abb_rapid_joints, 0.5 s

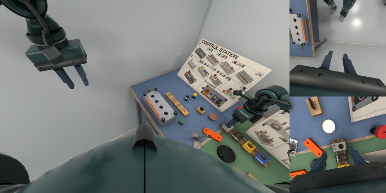R joints 59 85 -83 105 -99 67 -7, 355 -451 933, 1 0 -100, 48 -88 0, 70. L joints -28 136 40 121 -54 73 -108, 362 216 1194, 0 0 -100, -34 94 0, 33. Torso joints 507. Base. Head 0 50. Camera 106 0 1430, 64 0 -77, 0 -100 0
T_ROB_R: MoveAbsJ [58.8,85.1,-83.3,105.2,-99.3,66.9,-6.9], vmax, fine, tool0;
T_ROB_R: g_MoveTo 69.5;
T_ROB_L: MoveAbsJ [-28.2,136.0,40.4,120.9,-53.8,73.2,-107.7], vmax, fine, tool0;
T_ROB_L: g_MoveTo 33.5;
Set_torso [506.5];
Set_base [0.0,0.0,0.0];
Set_head [0.0,50.1];

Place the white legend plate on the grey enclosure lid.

T_ROB_R: MoveAbsJ [57.3,83.8,-84.2,103.1,-100.3,64.7,-6.9], vmax, fine, tool0;
Set_head [-0.1,50.0];
